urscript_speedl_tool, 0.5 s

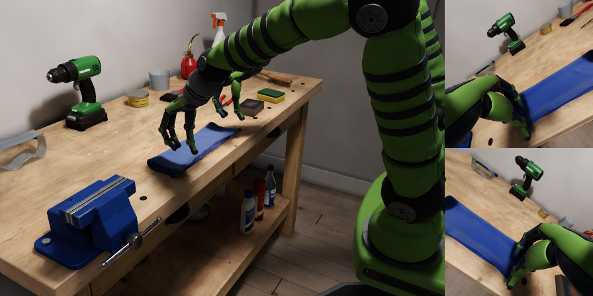R 36 454 1149, 4 100 -2, -89 4 44, 43, tips 15 12 146, 23 69 143, 6 70 143. L -92 454 921, 3 100 -2, 86 -3 -51, 41, tips 15 -13 146, 23 -69 144, 6 -70 144. Camera 1414, 0 45 90, 100 -1 0

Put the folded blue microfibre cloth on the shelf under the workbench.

speedl(in_tool([-0.003, 0.046, 0.047, 0.00, -0.01, -0.50]), a=5) # right
rq_move(163) # right
set_thumb([0.000, 0.000, 0.000]) # right
set_index([0.000, 0.000, 0.000]) # right
set_middle([0.000, 0.000, 0.000]) # right
speedl(in_tool([-0.011, -0.055, 0.046, -0.01, -0.01, 0.31]), a=5) # left
rq_move(167) # left
set_thumb([0.000, 0.000, 0.000]) # left
set_index([0.000, 0.000, 0.000]) # left
set_middle([0.000, 0.000, 0.000]) # left
